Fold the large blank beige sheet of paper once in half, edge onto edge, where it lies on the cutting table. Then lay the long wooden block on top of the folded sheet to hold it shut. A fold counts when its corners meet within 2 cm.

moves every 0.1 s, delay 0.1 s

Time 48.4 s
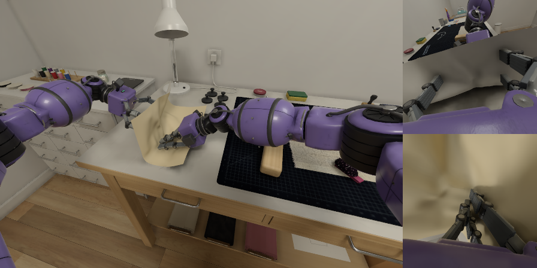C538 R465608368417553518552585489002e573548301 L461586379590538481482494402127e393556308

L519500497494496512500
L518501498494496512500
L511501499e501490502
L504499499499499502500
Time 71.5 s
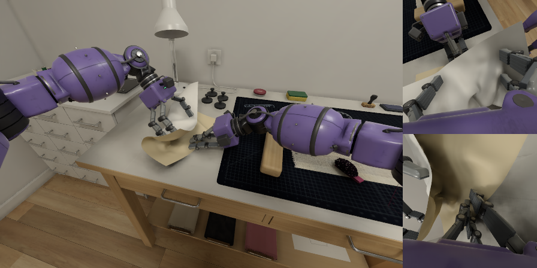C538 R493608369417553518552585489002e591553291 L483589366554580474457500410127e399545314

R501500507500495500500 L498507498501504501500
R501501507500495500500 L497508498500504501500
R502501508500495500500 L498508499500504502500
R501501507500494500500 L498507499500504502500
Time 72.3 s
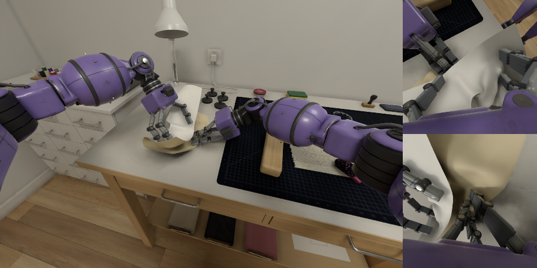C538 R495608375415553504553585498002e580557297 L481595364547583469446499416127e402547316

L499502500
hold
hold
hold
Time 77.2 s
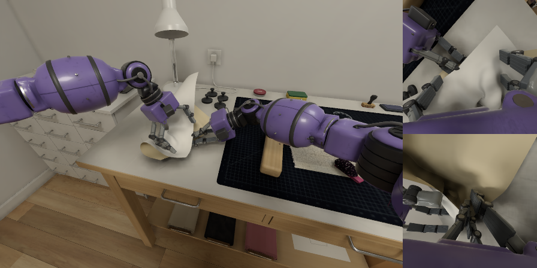C538 R490608372415553507552585496002e582555296 L482598365545589503442532425128e391542308

hold
hold
hold
hold
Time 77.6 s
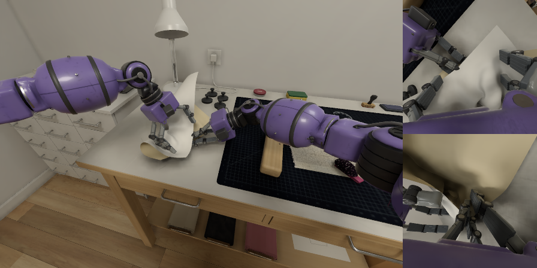C538 R490608372415553507552585496002e582555296 L482598365545589503442532425127e391542308

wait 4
L498497501500497503500
L497494502500493507500
L497492502500492508500
R500501500 L498492502500492509500
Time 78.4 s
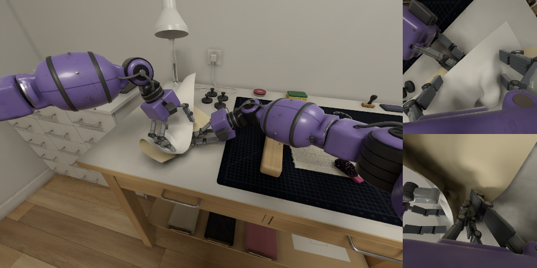C538 R490608372415553507552585496002e582555296 L481596365537593506445527421127e392540309

L498491503499492510500
L499491502498493510500
L499491503498494510500
L499491503497494510500
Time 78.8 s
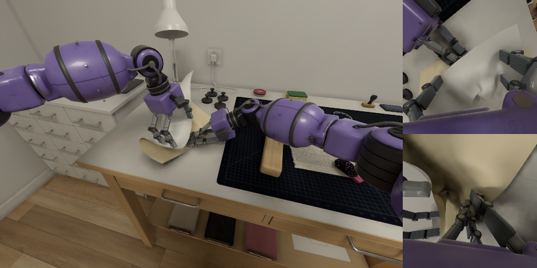C538 R490608372415553506552585496002e582555296 L481592366522597507451518415127e398538313

L500490502497494510500
L501491502497495510500
L501494501
L500499501500499502500
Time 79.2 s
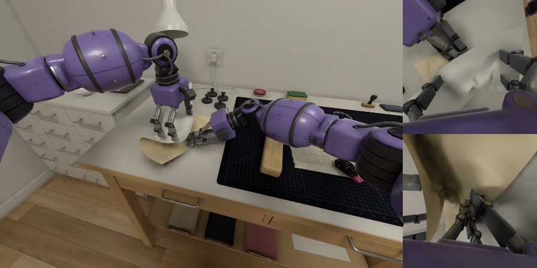C538 R490608372415552506552585496002e582555296 L481588367510599504455508411127e405536318

L499500500
hold
hold
hold
hold
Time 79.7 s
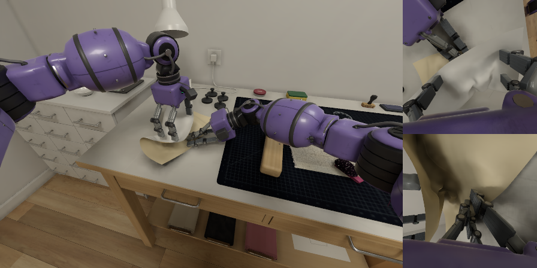C538 R490608372415553506552585496002e582555296 L481588367509599505456509411127e405536318

hold
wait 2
R497494499500504501500
R494488497501509502500
R492486493501513502500
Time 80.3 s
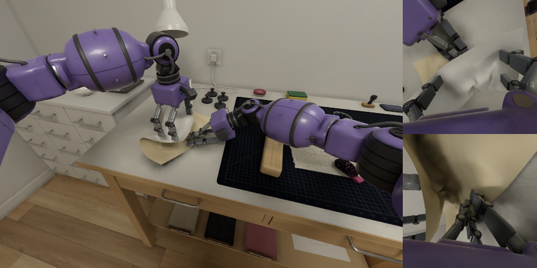C538 R489606372415552510551586494003e585554295 L481588367509599505456509411127e405536318

R490489490500514502500
R488492487500516502500
R487495485501517501500
R487497483501516501500
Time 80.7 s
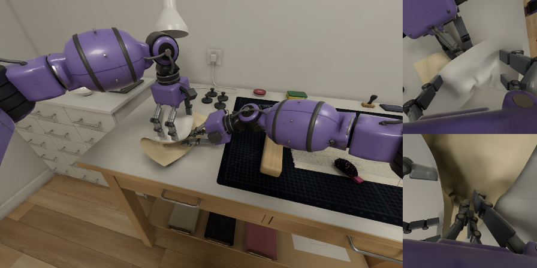C538 R485602367418549530546587483003e592543292 L481588367509599505456509411127e405536318

R487498483500515501500
R488500484500514501500
R490501487500512500500
R495502493500507499500
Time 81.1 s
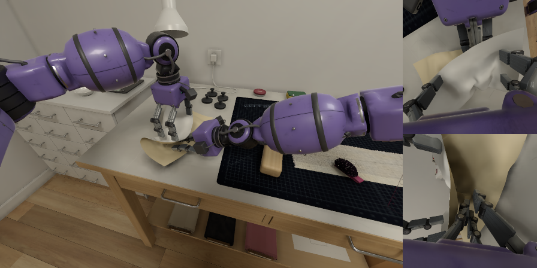C538 R479602359426548547540588474003e583523295 L481588367509599505456509411127e405536318

hold
hold
R500500500499500500500
hold
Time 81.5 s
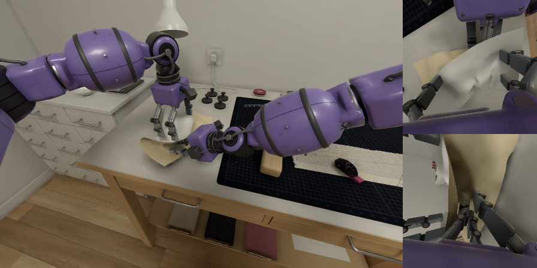C538 R479602359429548551540588472003e581520296 L481588367509599505456509411127e405536318

R499500499500500500500
hold
hold
hold
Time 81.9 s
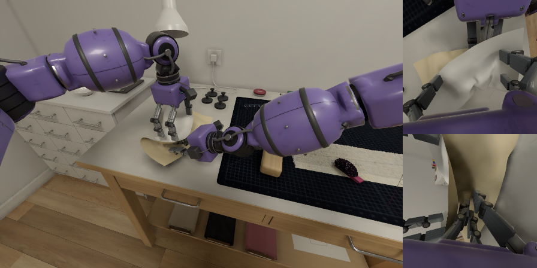C538 R478602358429548551540587472003e581520296 L481588367509599505456509411127e405536318

hold
hold
hold
hold
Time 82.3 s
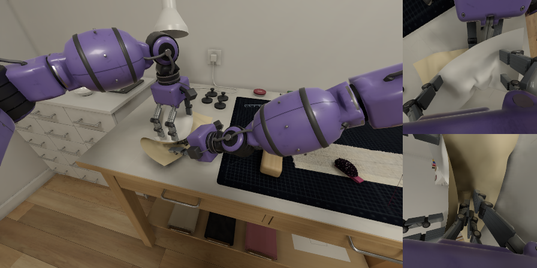C538 R478602358429548550540587472003e581520296 L481588367509599505456509411127e405536318

hold
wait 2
R501504500
R501508499499500499500
R502509499
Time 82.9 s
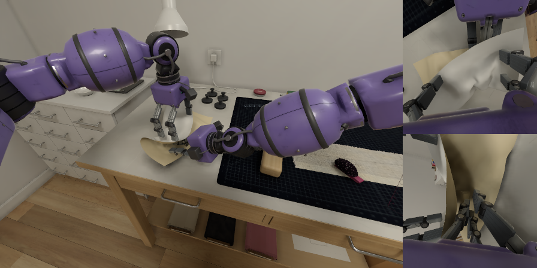C538 R479604358429549550540587472003e581521296 L481588367509599505456509411127e405536318

R502509499499500498500
R502510499
R501508499499500499500
R501506499
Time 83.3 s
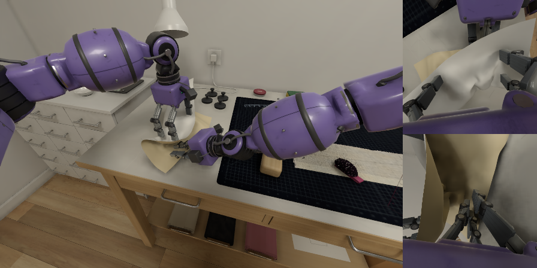C538 R479607358430551550542586471002e580522297 L481588367509599505456509411127e405536318

hold
R501502500500496499500 L500501499499501500500
R503501501500493499500 L499501497
R505501501500492500500 L500502497500501500500
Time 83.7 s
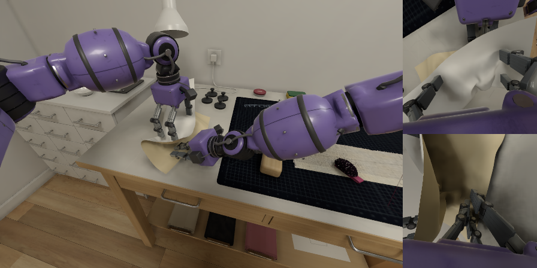C538 R480608358428552546544586473002e583525296 L480588366509599504455508411127e405536318

R505501501500492500500 L500501497500501500500
R505501501499492499500 L499501496499501500500
R505501502500492499500 L499501496499502500500
R505501502500492500500 L499502497
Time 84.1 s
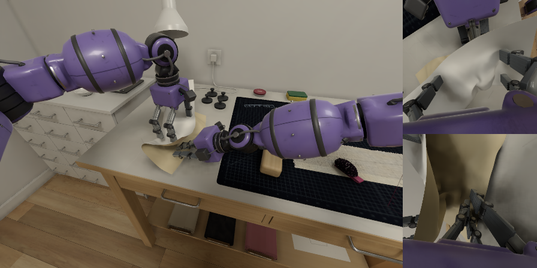C538 R482608358423552537547585478002e590535293 L480589365509599503453508412127e404536317

R506501502500492500500 L500501497500501500500
R506501502500492500500 L500501496500501500500
R505501501500492500500e507525495 L499501496499501500500
R505501501500492499500e504522496 L498502497499501500500
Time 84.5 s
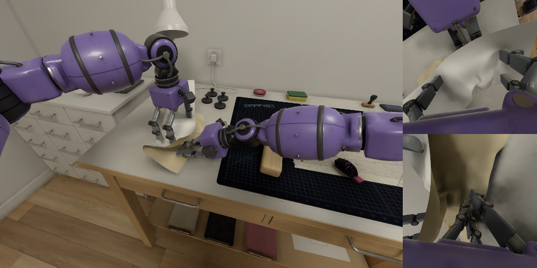C538 R484608359419552527550585483002e594545291 L480589363510600503452507413127e403536317

R505501501500492499500e501517498 L499501498
R503500501500495500500e500510499 L500500498500501500500
Re500504500 L500501499
hold
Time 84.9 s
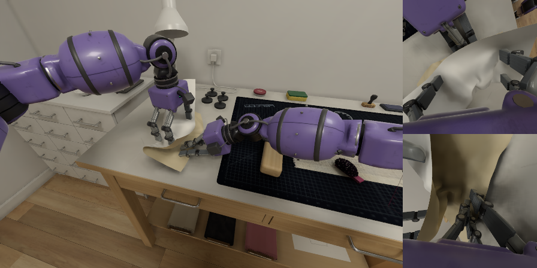C538 R485608359418553521551585487002e594549290 L480589362510600503451507413127e402536316

hold
hold
hold
L500506500500503497500
L499511501500505495500
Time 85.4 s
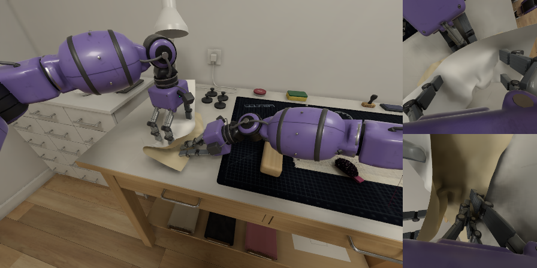C538 R485607359418553521551585487002e594549290 L480590362511599502449508414127e402537316

L498513502500505494500
L498512502500505493500
L498511501499506493500
L498511501499506493500
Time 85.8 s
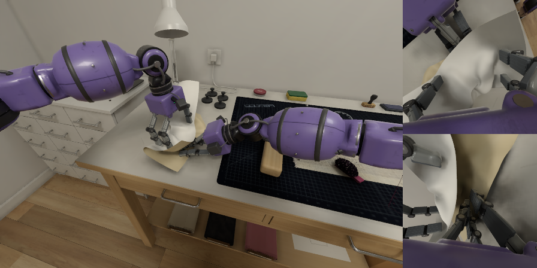C538 R485607359418553521551585487002e594549290 L479595363521598501444512418127e398539313

L499511500498505494500
L499511501498505494500
L499510501498505493500
L498510500498504494500
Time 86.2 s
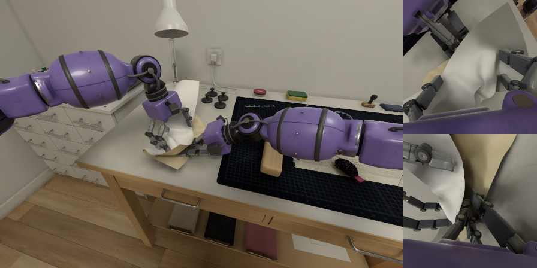C538 R485607359418553521551585487002e594549290 L478600363530595496439516423127e395542311

L498506501499503496500
hold
hold
hold
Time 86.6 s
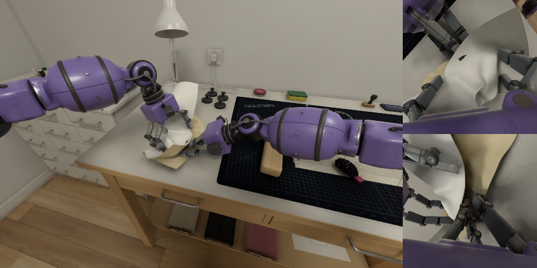C538 R485607359418553521551585487002e594549290 L478601363533594494437517424128e394543311

hold
hold
hold
hold
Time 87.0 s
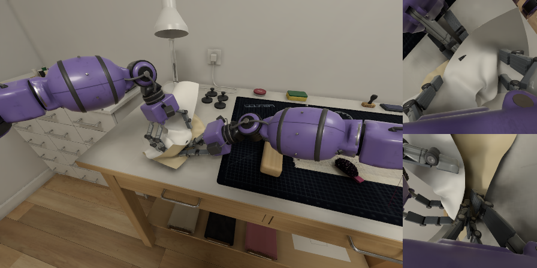C538 R485607359418553521551585487002e594549290 L478601363533594494437517424128e394543311

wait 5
R500501500 L500500500502499504500
R500502500 L499499500503498509500
R500502500500499500500 L499498500503498510500
R500502500 L499498501503498510500e508492506
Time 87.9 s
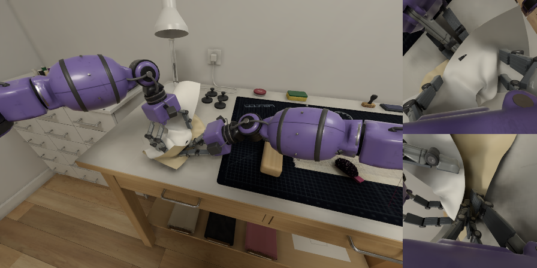C538 R485608359418553521551585487002e594550290 L478601363526597497437514423127e396542312

R500502500499498500500 L499498500504498510500
R500502500500496500500 L499498500504498510500
R501502500500495500500 L498500500503498509500
R501502499500495500500 L498499500503499508500
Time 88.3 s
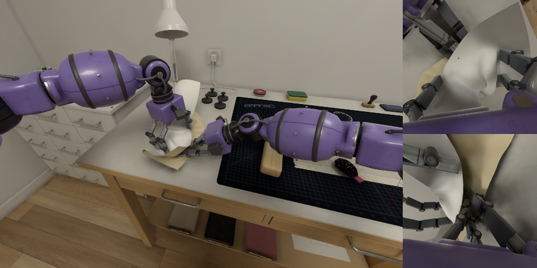C538 R486608359417553518552585489002e593552290 L477600363511599504438510422127e400540315

R501501500500495500500 L498500500503500506500
R501501500500495500500 L497499500503501503500
R501501500500494500500 L496501500502502501500
R502501499500495499500 L496501499502503500500
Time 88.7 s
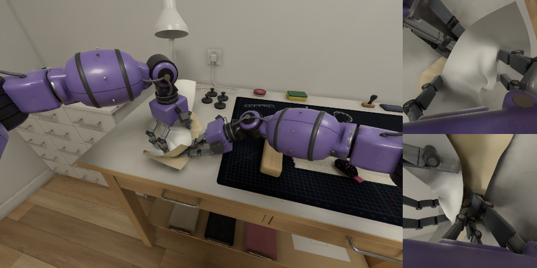C538 R486608359416552511552585493001e592555291 L476600363504600508437509423127e401539315

R501501500500497499500 L498501500
hold
hold
hold
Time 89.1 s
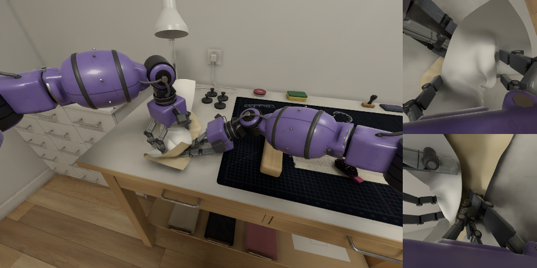C538 R486609359416553508553585496001e591555291 L475601363504599509435510424127e400539315

hold
hold
hold
hold
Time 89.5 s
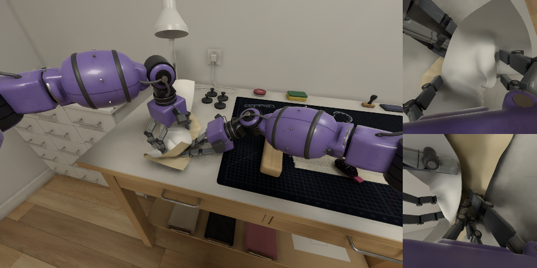C538 R486609359416553508553585496001e591555291 L475601363504599509435510424127e400539315

hold
hold
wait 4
L498495500498497497500
L497489501497494495500
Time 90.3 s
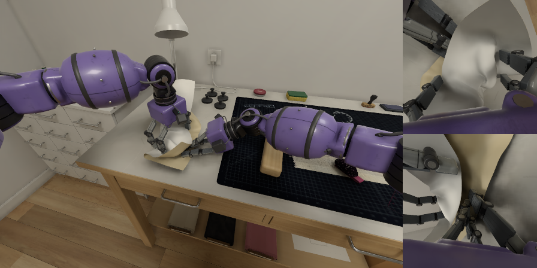C538 R486609359416553508553585496001e591555291 L475600363505599509436510424127e399539314

L496486501497493494500
L497487501497493494500
L496487501497493493500
L496486502496494492500
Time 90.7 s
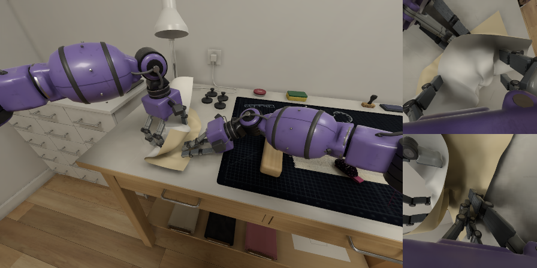C538 R486609359416553508553585496001e591555291 L474594364513599505445512417127e396537312

L496486502496495491500
L496486502496495490500
L496486502495496489500
L496484503495496488500
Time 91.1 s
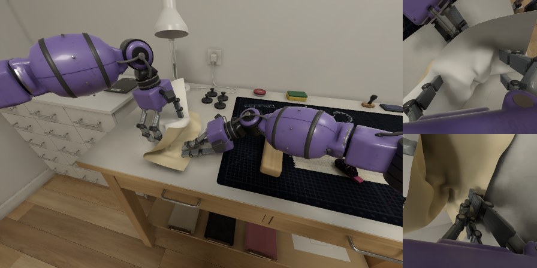C538 R486609359416553508553585496001e591555291 L472588364527596501454514412127e392535308

L496485503495497488500
L496486503496497489500
L497492501498498493500
L499498500
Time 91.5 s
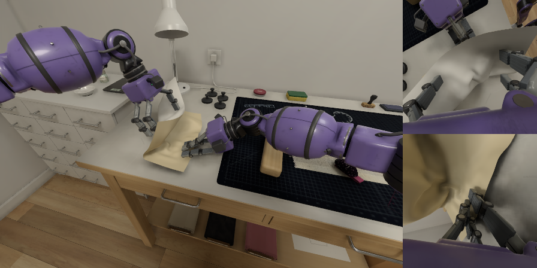C538 R486609359416553508553585496001e591555291 L470582366542590496461515409127e388534305

hold
hold
hold
hold
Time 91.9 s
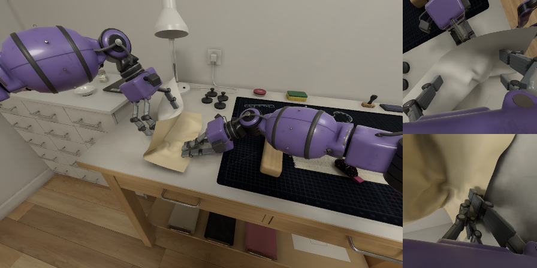C538 R486609359416553508553585496001e591555291 L470582365543590496461515409127e388534305

L500498509498496499500
L501497517497491498500
L501496521497489498500
L501496521498490499500
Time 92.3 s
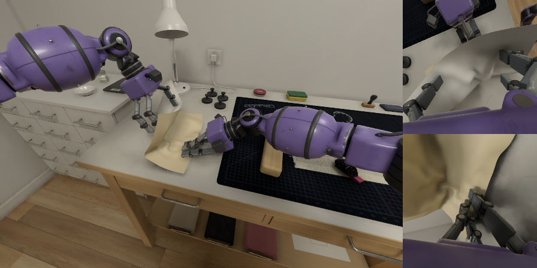C538 R486609359416553508553585496001e591555291 L471581371545589498471512405127e390535307

L501497522499490499500
L501498522500490499500
L500499523502490500500
L499500523504490501500
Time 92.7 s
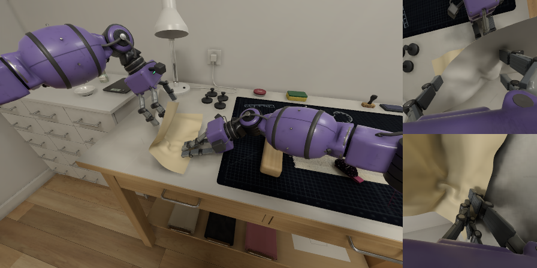C538 R486609359416553508553585496001e591555291 L471579381546589504486512402127e394537310

L500501523504491501500
L499501523503492500500e507498506
L499501522503493500500
L498501519503494501500
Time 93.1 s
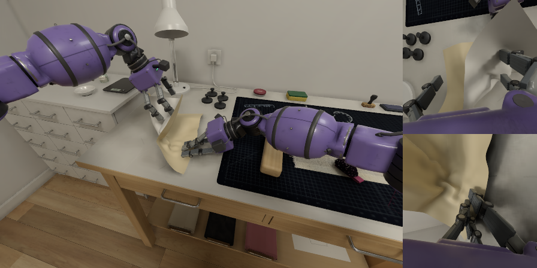C538 R486608359416553508553585496001e591555291 L471580391544589514498517401127e397536312

L499501512
hold
hold
hold
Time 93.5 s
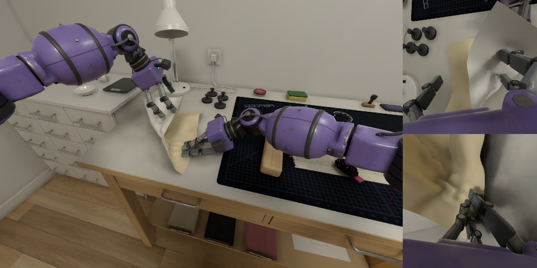C538 R486608359416553508553585496001e591555291 L470580394543589516500518402127e398537313

hold
hold
hold
hold
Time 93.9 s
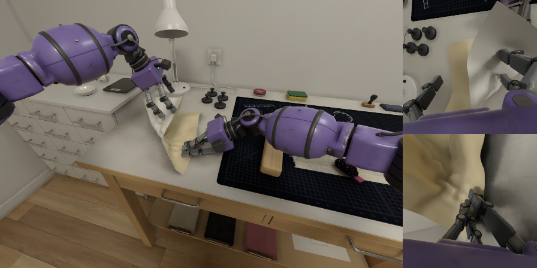C538 R486608359416553508553585496001e591555291 L470580394543589517500518402127e398537313

hold
L499499491501503499500
L498498481502506499500
L497497477502507499500
L498496477501508498500
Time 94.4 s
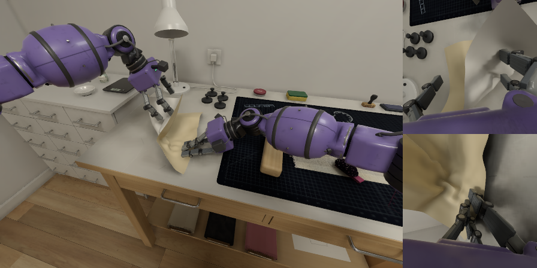C538 R487608359416553508553585496002e591555291 L470579387545588516494521402127e393535309

L497498477500508497500
R500501500 L495500478499508497500
L493500478499509496500
L492501479498510495500
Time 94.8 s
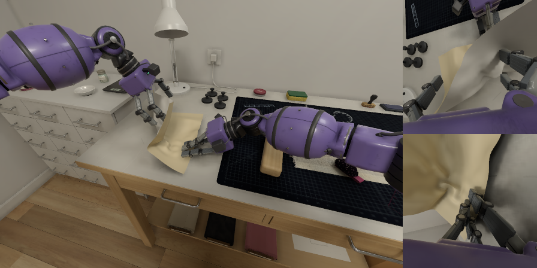C538 R486608359416553508553585495001e591555291 L467579377551585510482521404127e387534303

L492502480498510495500
L491503481498509494500
L488503485497508493500
L486504490496507493500
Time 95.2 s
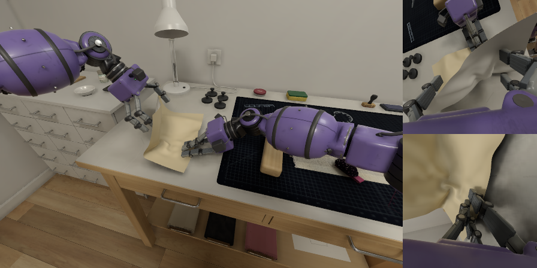C538 R486608359416553508553585496002e591555291 L463580369559581500471521406127e382533298

L484505497496505491500
L482505502496504490500
L481505504496504490500
L483505504496504490500
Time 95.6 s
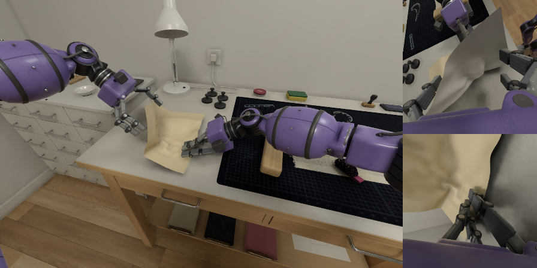C538 R487608359416553508553585495001e591555291 L455581369570571491468520408127e381536297

L489503502
L496502501
L500500500500500500500
hold
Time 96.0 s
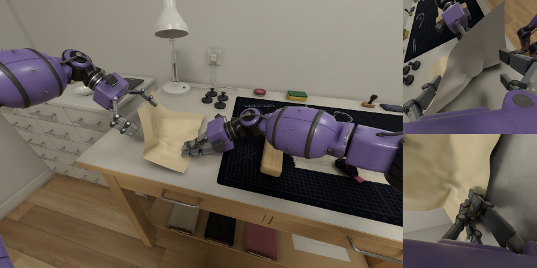C538 R486608359416553508553585496001e591555291 L453582369573567488467520408127e381538297

hold
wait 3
R500499501 L499499501
R499491502500502500500 L494493502502500500500
R499482504500504500500 L489487504505500500500
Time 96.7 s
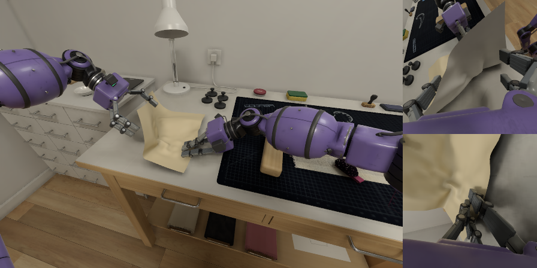C538 R486608359416553508553585495002e592554291 L452582370573567488467520408127e380537297

R499477505500505500500 L486483505506500499500
R499478507500505500500 L485484505505500499500
R500482513500505500500 L486487508504498499500e498490496
R502486520500505500500 L486491512502496499500
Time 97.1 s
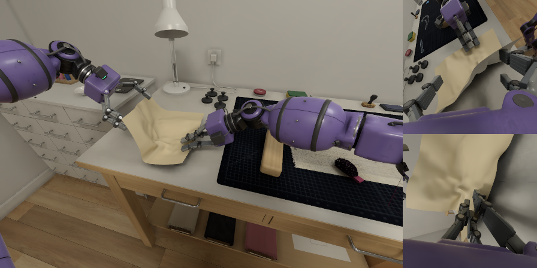C538 R486599362416553514552585491003e592547292 L446575372574567494467527410127e379534294

R503491526500504500500 L487496517500494499500
R504495530500504500500 L488502520497493499500
R505497533500505500500 L489505524495491499500
R504498532500505500500 L490506525494490498500
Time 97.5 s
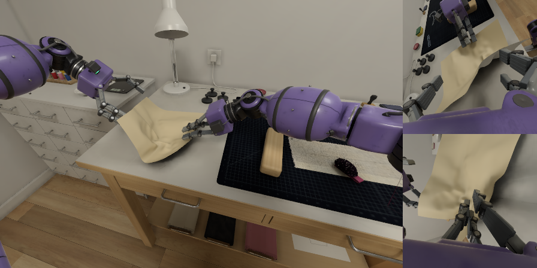C538 R488595373418553520552585488003e587547295 L440574380575566499476526406127e381536298

R504500529500504500500 L491509524494490498500
R505503526 L493511522494490499500
R505507522 L495513520494490499500
R503510517 L497513519493490498500
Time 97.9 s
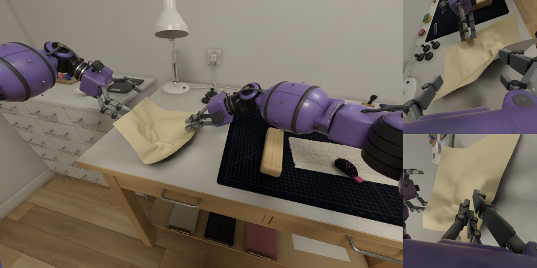C538 R490596386418553523551585485003e579550298 L437578390577564504491517402127e386541303

R502513511 L498514518493490498500
R501514507 L498515518493491498500
R501516503 L498515517493491498500
R500517501 L499514516493491499500
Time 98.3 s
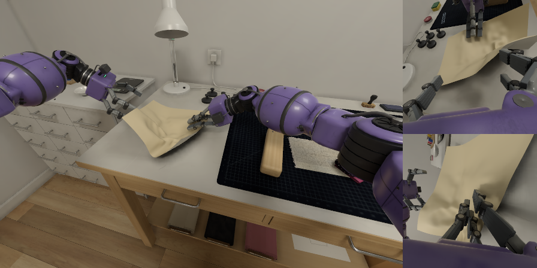C538 R491601390418553523551585485003e574555300 L436584398578562508506506400127e393546309

R500517500 L499508510496494499500
R500515500
R500510499
hold
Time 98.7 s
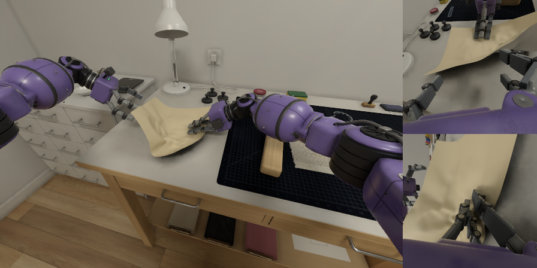C538 R491608390418553524551585486002e573558299 L436587401578562510513501401127e395547311

hold
hold
hold
hold
